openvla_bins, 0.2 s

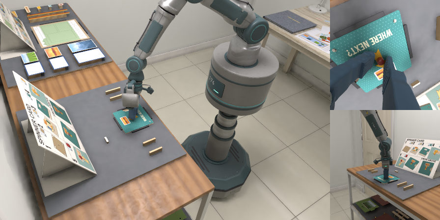R -151 28 1265, -12 91 40, -12 39 -91, 23. Base. Camera 933, 7 -73 -68

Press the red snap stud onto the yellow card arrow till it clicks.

129 119 121 128 127 127 113 128 128 128
